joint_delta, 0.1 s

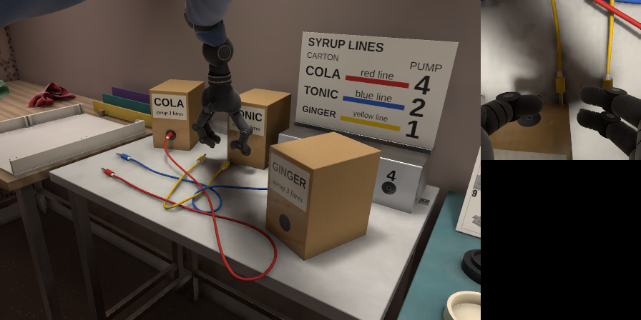R joints 111 0 -117 85 -62 18 56, 808 188 919, 9 4 -99, -50 87 -1, 40, tips 0 -32 159, 15 30 160, -15 31 160. Torso joints 630. Base. Camera 312 -643 1295, 51 76 -40, 84 -55 2

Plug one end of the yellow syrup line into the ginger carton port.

R496501497503508495503499t500500500i500500500m500500500 T501 B500500500
